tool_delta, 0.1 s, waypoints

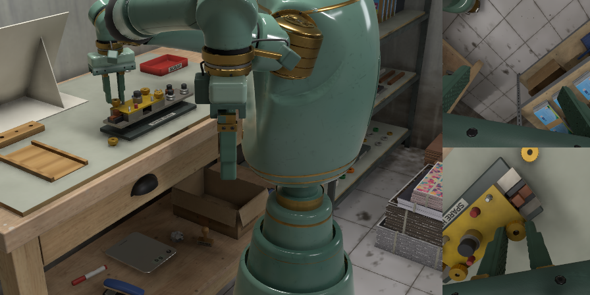R -282 531 1409, 0 100 0, -89 0 -45, 23. L 7 362 740, 0 100 0, -1 0 -100, 110. Base. Camera 638, 0 43 90, 100 1 0

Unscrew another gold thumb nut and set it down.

R501501500500500470490 L500500500 B500500501
